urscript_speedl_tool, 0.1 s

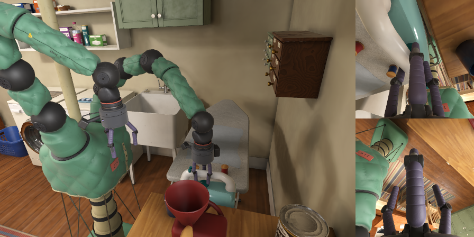R -212 377 608, 0 100 0, 80 0 -60, 89. L 71 567 663, 0 100 0, -29 0 -96, 42. Camera 1544, -2 42 91, 100 5 0

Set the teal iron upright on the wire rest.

speedl(in_tool([0.000, 0.000, 0.000, 0.00, 0.00, 0.00]), a=5) # right
rq_move(32) # right
speedl(in_tool([0.000, -0.001, -0.039, 0.00, 0.00, 0.00]), a=5) # left
rq_move(174) # left
